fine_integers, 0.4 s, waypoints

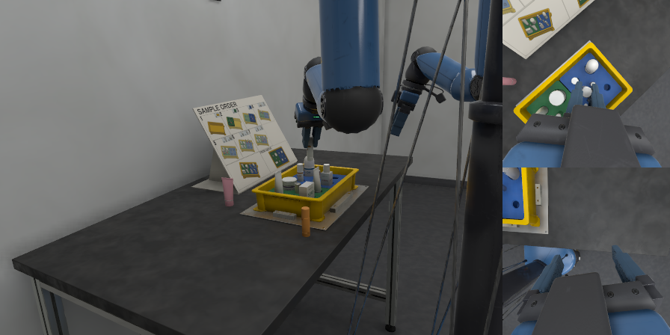R 404 -270 938, 24 24 -94, 70 -71 0, 94. L 404 62 943, 47 -18 -87, -36 -93 -1, 17. Base. Camera -478 680 1167, 87 -42 -26, -45 -89 -6
40395,-27041,93778,-27461,-11290,-4773,9400,40387,6153,94345,28987,-5490,7810,1672,0,0,0

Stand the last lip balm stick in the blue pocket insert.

40402,-27066,93745,-27457,-11289,-4777,9400,39107,-1216,90606,28270,-7223,7604,0,-2,3,0
